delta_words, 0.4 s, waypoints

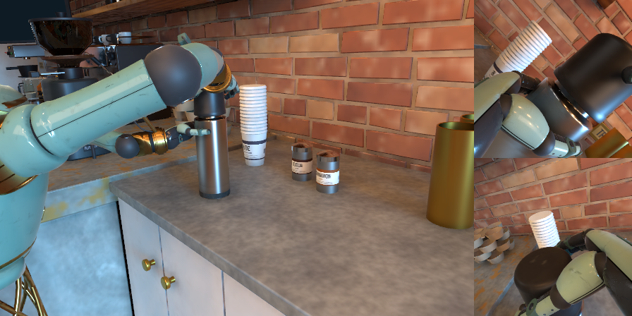R -67 102 855, -52 51 69, 80 0 60, 81, tips 13 -9 104, 18 87 104, 3 87 105. L -63 181 853, 93 -9 -35, -35 0 -94, 64, tips 13 -3 104, 18 -81 105, 3 -79 105. Camera 1333, -1 29 96, 100 4 0

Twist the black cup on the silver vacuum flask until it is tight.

R right 1 down 1 ccw 18 close 11t499508501i500492501m500495500 L right 1 tipaway 0 close 15t500466494i499518501m500513499
